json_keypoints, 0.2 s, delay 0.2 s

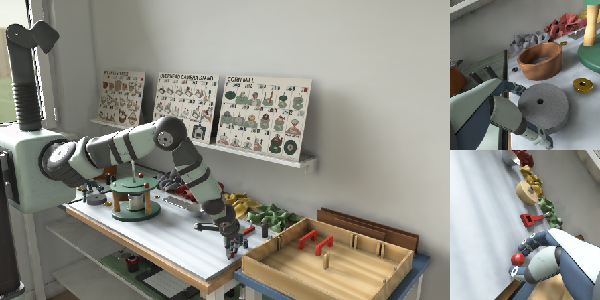R 444 -462 28, 0 0 -100, 92 38 0, 29, tips 13 19 104, 20 61 105, 6 60 105, -8 34 55. L 393 327 30, 9 -44 -89, -98 -21 0, 81, tips 13 11 103, 20 -88 105, 6 -89 105, -8 -34 55. Base. Camera -375 -1211 657, 70 66 -25, 68 -73 -1
{"right": {"points": [443.7, -462.2, 148.3, 421.6, -471.4, 28.2, 466.4, -452.8, 28.3], "thumb": [12.6, 19.0, 104.5], "index": [20.0, 60.5, 105.2], "middle": [5.6, 59.7, 105.4], "ring": [-8.4, 33.6, 55.4]}, "left": {"points": [381.3, 380.3, 137.4, 343.5, 316.6, 30.4, 441.8, 337.9, 30.3], "thumb": [13.0, 10.9, 103.1], "index": [19.9, -88.3, 104.6], "middle": [5.7, -89.2, 105.3], "ring": [-8.4, -33.8, 55.1]}, "base": [0.0, 0.0, 0.000]}

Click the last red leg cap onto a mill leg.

{"right": {"points": [443.2, -462.0, 148.6, 427.4, -468.7, 28.5, 459.7, -455.3, 28.6], "thumb": [12.7, 24.9, 104.2], "index": [20.0, 52.8, 105.3], "middle": [5.6, 52.2, 105.1], "ring": [-8.4, 33.6, 56.3]}, "left": {"points": [381.3, 380.3, 137.5, 343.6, 316.6, 30.4, 441.9, 337.9, 30.4], "thumb": [13.2, 11.0, 103.5], "index": [19.7, -88.8, 104.5], "middle": [5.6, -89.4, 105.2], "ring": [-8.4, -33.8, 55.0]}}
